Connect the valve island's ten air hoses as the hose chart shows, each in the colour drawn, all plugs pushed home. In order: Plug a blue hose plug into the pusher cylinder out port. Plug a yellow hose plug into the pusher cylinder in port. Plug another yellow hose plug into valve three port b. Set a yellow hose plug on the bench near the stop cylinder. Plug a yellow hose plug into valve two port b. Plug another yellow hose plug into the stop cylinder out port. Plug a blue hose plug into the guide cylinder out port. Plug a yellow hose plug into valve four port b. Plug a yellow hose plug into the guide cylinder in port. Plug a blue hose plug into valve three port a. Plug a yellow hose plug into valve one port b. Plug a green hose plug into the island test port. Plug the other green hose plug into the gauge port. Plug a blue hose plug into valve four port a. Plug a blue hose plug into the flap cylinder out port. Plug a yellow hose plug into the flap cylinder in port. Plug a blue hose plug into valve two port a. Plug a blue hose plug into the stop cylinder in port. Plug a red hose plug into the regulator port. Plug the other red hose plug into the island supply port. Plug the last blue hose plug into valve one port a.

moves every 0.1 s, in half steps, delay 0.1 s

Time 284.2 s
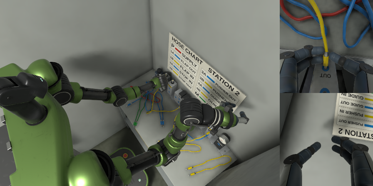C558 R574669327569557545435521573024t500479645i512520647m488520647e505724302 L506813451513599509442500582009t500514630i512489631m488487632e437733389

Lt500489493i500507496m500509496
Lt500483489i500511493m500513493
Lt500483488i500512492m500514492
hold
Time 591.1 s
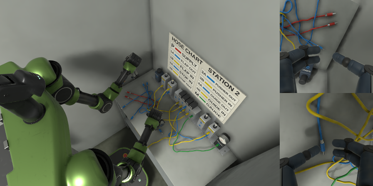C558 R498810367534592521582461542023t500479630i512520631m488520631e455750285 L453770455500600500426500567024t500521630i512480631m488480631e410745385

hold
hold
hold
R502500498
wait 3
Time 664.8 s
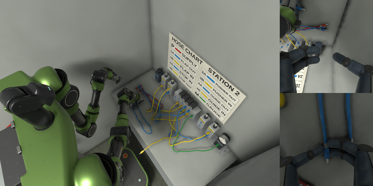C558 R457822419500600500407500462006t500488628i512510630m488512631e444741329 L430760446548582531446500584024t500521630i512480631m488480631e382766352

R500482498
R500482496
R500486498
hold
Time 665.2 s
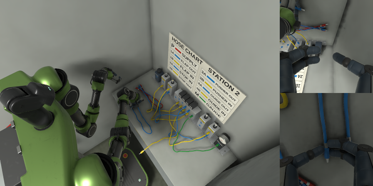C558 R457820419500600500407500462006t500488628i512510630m488512631e444742328 L430759446548582531446500584024t500521630i512480631m488480631e382766352

R500496498
hold
hold
R507488495502504500500t500508496i500494497m500493497
R517478494506508501500i500493497
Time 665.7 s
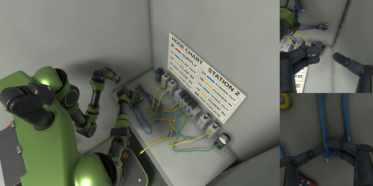C558 R457819419500600500407500462006t500488628i512510630m488512631e444742328 L430759446548582531446500584024t500521630i512480631m488480631e382766352

R531462490510516503500m500492496
R543450489513520504500
R550444484515524504500
R554444483515528504500
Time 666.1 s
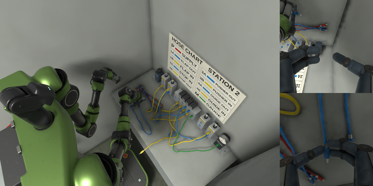C558 R462813418498600505405500470006t500488628i512510631m488512631e446746324 L430759446548582531446500584024t500521630i512480631m488480631e382766352

R558446481515530504500
R560448480512530502500
R560454478512530500500
R560458476512532500500
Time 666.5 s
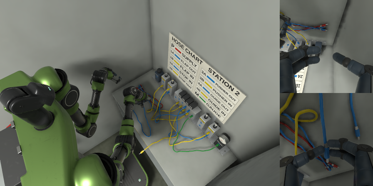C558 R472803415498599515401499487006t500488628i512510631m488512631e449750318 L430759446548582531446500584024t500521630i512480631m488480631e382766352

R561462474512532500500
R565464472510532499500
R567466469508534499500
R567468469508534497500
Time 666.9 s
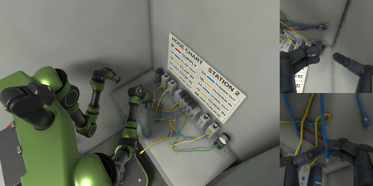C558 R483796411501597523400499507006t500488628i512510631m488512631e453752315 L430759446548582531446500584024t500521630i512480631m488480631e382766352

R566472467508534497500
R564474464506536497500
R564480460502536500500
R562484460500536500500
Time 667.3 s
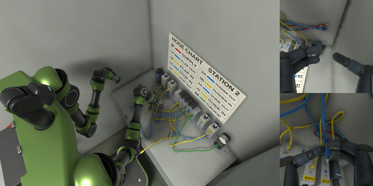C558 R496791406508596526404500529006t500488628i512510631m488512631e456753313 L430760446548582531446500584024t500521630i512480631m488480631e382766352

R558488461500536500500
R552490461500538498500
R550490462500538498500
R550490462500538500500
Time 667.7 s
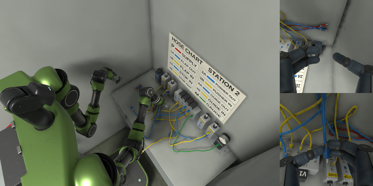C558 R507789399513596524413499550006t500488628i512510631m488512631e460752313 L430760446548582531446500584024t500521630i512480631m488480631e382766352

R550492462500536500500
R547494460500536500500
R549494458498536500500
R549492460498536500500
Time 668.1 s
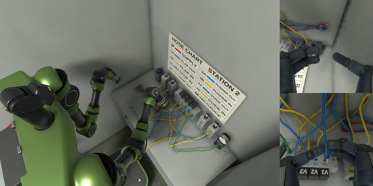C558 R516788392519596521427499569006t500488628i512510631m488512631e463751313 L430759446548582531446500584024t500521630i512480631m488480631e382766352

R535494471500524500500
R516496484500512500500
hold
hold
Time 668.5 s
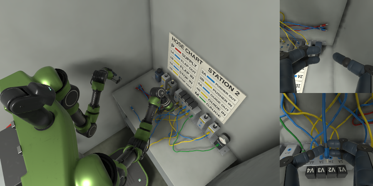C558 R523787387522596517440500580006t500488628i512510631m488512631e466750313 L430760446548582531446500584024t500521630i512480631m488480631e382766352

hold
R520498479500510500500
R542496463500520500500
R558494448500524500500
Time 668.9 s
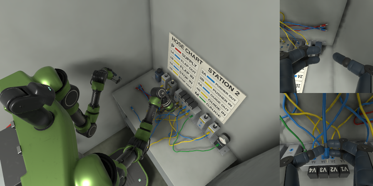C558 R524787385522596516443500582006t500488628i512510631m488512631e466750313 L429760446548582531446500584024t500521630i512480631m488480631e382766352

R560496448500520500500
R560498446500514500500
R558502446498510500500
R558504446498506502500
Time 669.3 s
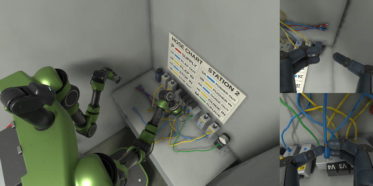C558 R535786376524596513452500588006t500488628i512510631m488512631e471750311 L430759446548582531446500584024t500521630i512480631m488480631e382766352

R558508444499504504500
R558510444497504504500
R558512446497504506500
R558518448495504509500
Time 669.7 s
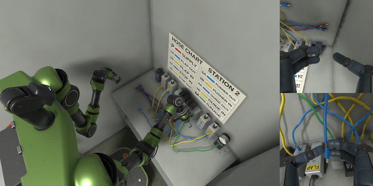C558 R546788366521597511455500589006t500488628i512510631m488512631e475751307 L430759446548582531446500584024t500521630i512480631m488480631e382766352

R557526453493502511500
R552540465492498513500
R546552480492492515500
R535566494492486515500
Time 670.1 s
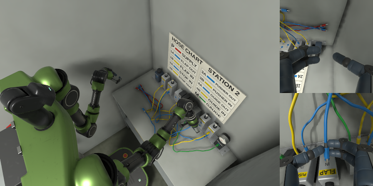C558 R557796358512599506455500589005t500488628i512510631m488512631e483748307 L430759446548582531446500584024t500521630i512480631m488480631e382766351

R526568499492484515500
R516564502492486513500
R510552503493488511500
R504540503495492509500
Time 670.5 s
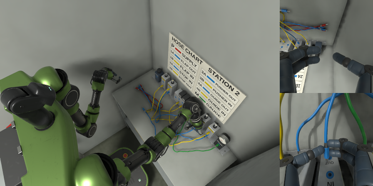C558 R560807359504600502448500585005t500488628i512510631m488512631e488743310 L430759446548582531446500584024t500521630i512480631m488480631e382766351

R502528502497494506500
hold
hold
hold
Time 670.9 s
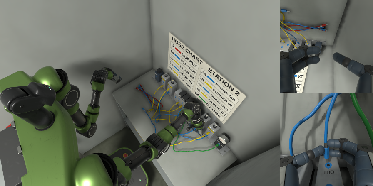C558 R561812359500600500445500583005t500488628i512510631m488512631e492739313 L430759446548582531446500584024t500521630i512480631m488480631e382766351

hold
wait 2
R502500504500496500500
R507502507500494500500
R509502507
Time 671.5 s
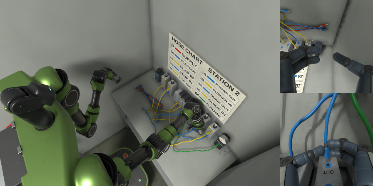C558 R561812360500600500444500583005t500488628i512510631m488512631e492739313 L430759446548582531446500584024t500521630i512480631m488480631e382766351

R509500505
R506498503
R506496503
R504498503
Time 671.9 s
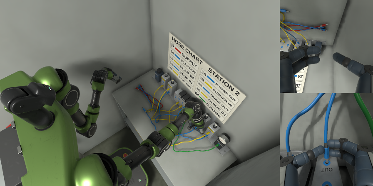C558 R563812361500600500442500582005t500488628i512510631m488512631e494736315 L430759446548582531446500584024t500521630i512480631m488480631e382766351

R506498503
hold
R506498501
R504498501
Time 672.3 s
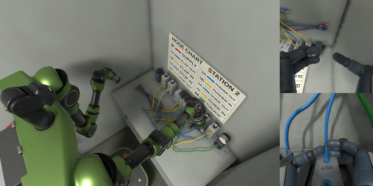C558 R564812362500600500443500582005t500488628i512510631m488511631e495734316 L430759446548582531446500584024t500521630i512480631m488480631e382766351

R506498503
hold
hold
hold
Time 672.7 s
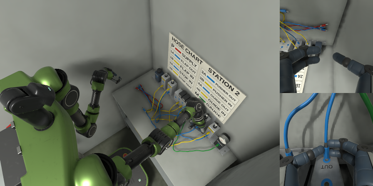C558 R565812362500600500443500582005t500488628i512510631m488511631e496732317 L430759446548582531446500584024t500521630i512480631m488480631e382766351

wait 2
Rt500507496i500494496m500494496
Rt500503499i500498498m500497498
Rt500498500i500502499m500501499
Rt500497501i500503499m500502500
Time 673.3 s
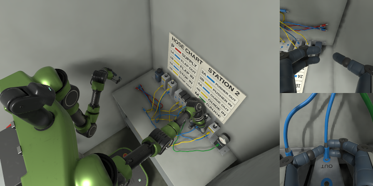C558 R565812362500600500443500582006t500488628i512511631m488512631e497732318 L430759446548582531446500584024t500521630i512480631m488480631e382766351

Rt500497501i500503499m500502499
Rt500498501i500502500m500502500
Rm500501500
hold
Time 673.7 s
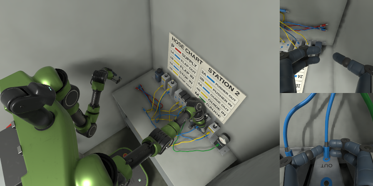C558 R565812362500600500442500582012t500485629i512514630m488514630e497732318 L430759446548582531446500584024t500521630i512480631m488480631e382766351

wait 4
R498498496
hold
hold
hold
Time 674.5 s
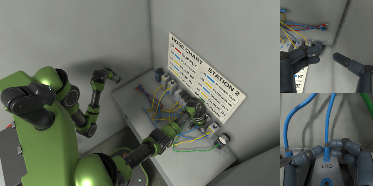C558 R565812362500600500442500582012t500485629i512514630m488514630e496732317 L430759446548582531446500584024t500521630i512480631m488480631e382766351

R498498498
R498498498502500500500t500499500i500502500m500501500
R496500499505498493500
R496500497509498489500t500499500
R493500495507498489500
hold
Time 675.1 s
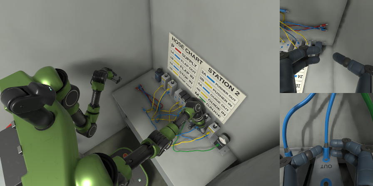C558 R565812362503600502442500581014t500484630i512516630m488515630e494736315 L430760446548582531446500584024t500521630i512480631m488480631e382766351

R498500496502500498500
R500500498t500504500i500496500m500496500
Rt500505500i500495500m500495500
Rt500505500
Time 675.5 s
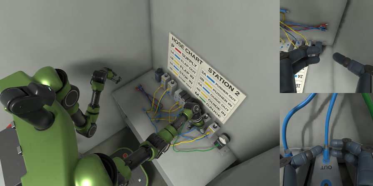C558 R565812362506600504442500581014t500484630i512515630m488515630e492739313 L430759446548582531446500584024t500521630i512480631m488480631e382766351

Rt500499500i500495500m500499500
Rt500504498i500497499m500497499
Rt500511493i500492496m500491496
Rt500518487i500489492m500487492
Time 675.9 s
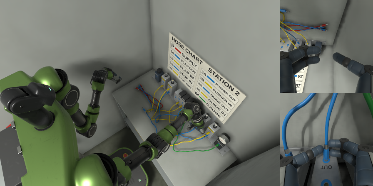C558 R565812362506600504442500581009t500486630i512511631m488512631e492739313 L430759446548582531446500584024t500521630i512480631m488480631e382766351

Rt500518487i500487492m500486492
Rm500486492
hold
hold
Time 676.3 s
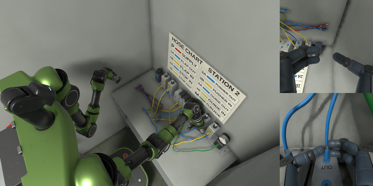C558 R565812362506600504442500581005t500489628i512511630m488511630e492739313 L430759446548582531446500584024t500521630i512480631m488480631e382766351

R500498496500494500500
R501498496502488498500
R503498496
R504498500
R504498501500498500500
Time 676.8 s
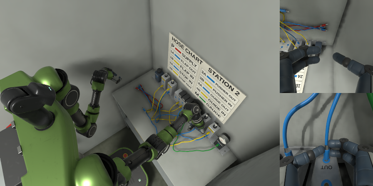C558 R565812362506600505438500578005t500489628i512511630m488511630e491740312 L430759446548582531446500584024t500521630i512480631m488480631e382766351

R506498503
R507498505
R507496505
R509496505
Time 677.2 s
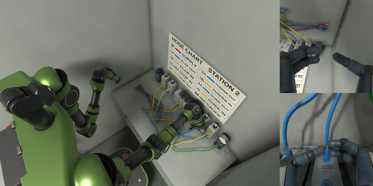C558 R565813362506600505437500578005t500489628i512511630m488511630e492739313 L430759446548582531446500584024t500521630i512480631m488480631e382766352

R509496507
R511496507
hold
R509496507
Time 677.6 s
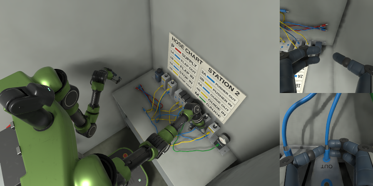C558 R566813362506600505437500578005t500489628i512511630m488511630e493738313 L429759446548582531446500584024t500521630i512480631m488480631e382766352

hold
hold
hold
hold
R504496503
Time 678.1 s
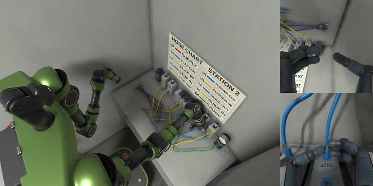C558 R567813363506600505437500578005t500489628i512511630m488511630e493737314 L430759446548582531446500584024t500521630i512480631m488480631e382766352

R502496502
R498496498
R496496497
R494496497
hold
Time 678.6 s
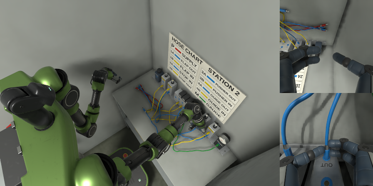C558 R566812363506600505437500578005t500489628i512511630m488511631e492738313 L430760446548582531446500584024t500521630i512480631m488480631e382766352

hold
hold
Rt500514491i500489494m500488493
R496498497t500506496i500495497m500495496
Rt500497501i500503500m500502499
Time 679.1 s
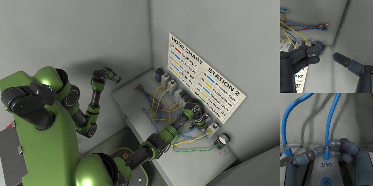C558 R566812363506600505437500578005t500489628i512511630m488511631e492739313 L430759446548582531446500584024t500521630i512480631m488480631e382766351

Rt500494502i500505501m500505500
Rt500493502i500505501m500505500
Rt500494501i500504500m500505500
Rt500498500i500502500m500502500
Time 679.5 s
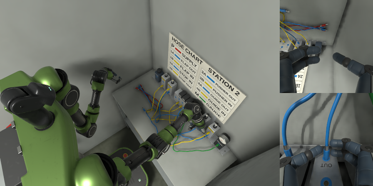C558 R566812362506600505437500578016t500483630i512516631m488516631e492739313 L430759446548582531446500584024t500521630i512480631m488480631e382765351

hold
Rt500501500m500499500
hold
hold
R495488495502500498500
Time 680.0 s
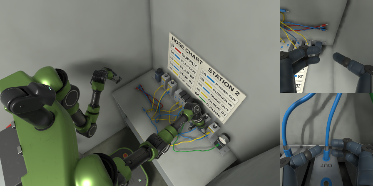C558 R566812363506600505437500578018t500482630i512517631m488517630e492739313 L430759446548582531446500584024t500521630i512480631m488480631e382766351

R491476493
R487464490503500496500
R484458488503500496500
R487468490
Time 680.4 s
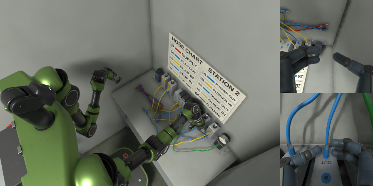C558 R565809362507600506437500578017t500482630i512517631m488516630e489742311 L430759446548582531446500584024t500521630i512480631m488480631e382766351

hold
hold
hold
hold
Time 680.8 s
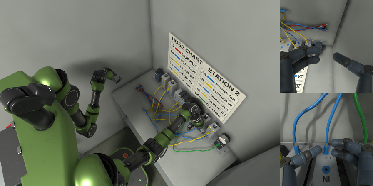C558 R563805361509599507437500578017t500482630i512517631m488516630e487745309 L430759446548582531446500584024t500521630i512480631m488480631e382766351

hold
R500498498
hold
R502498500
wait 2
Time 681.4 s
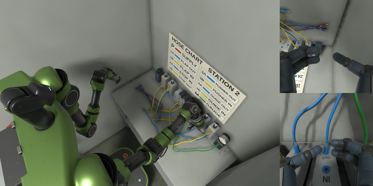C558 R564805361509599507437500578017t500482630i512517631m488516630e487744309 L430759446548582531446500584024t500521630i512480631m488480631e382766351

hold
hold
R498494496 L498494498
R498480498e500482500 L498480498e500482500
R498464498e502462502 L498462498e500464500
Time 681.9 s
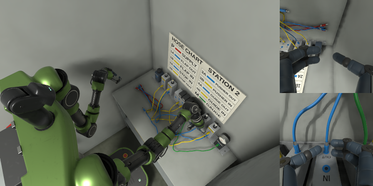C558 R564804361509599507437500578017t500482630i512517631m488516630e487744309 L430758446548582531446500584024t500521630i512480631m488480631e382765352

R500448498e502448502 L500448498e500450502
R498444498e502446502 L498444496e500448504
R498448498e502448502 L500450496e500450500
R498464498e502456502 L500464498e498458498
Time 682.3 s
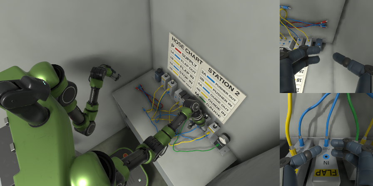C558 R564796361509599507437500578017t500482630i512517631m488516630e487737309 L430750446548582531446500584024t500521630i512480631m488480631e382758352

R500482498 L500482498
hold
hold
hold
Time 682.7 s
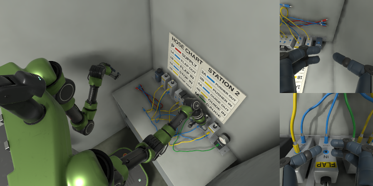C558 R564793361509599507437500578017t500482630i512517631m488516630e487732309 L430747446548582531446500584024t500521630i512480631m488480631e382753351

hold
R485496490500508500500t500499500m500501500
R469494480500516500500t500498500i500502500m500503500
R446492469504526498500
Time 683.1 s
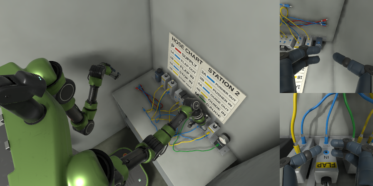C558 R562792360509599507439500579018t500482630i512517631m488517630e487732309 L430747446548582531446500584024t500521630i512480631m488480631e382753351

R431490460505534495500t500497500i500503500m500503500
R424492457509540491500t500498500
R426494459512540486500
R431498462516538484500
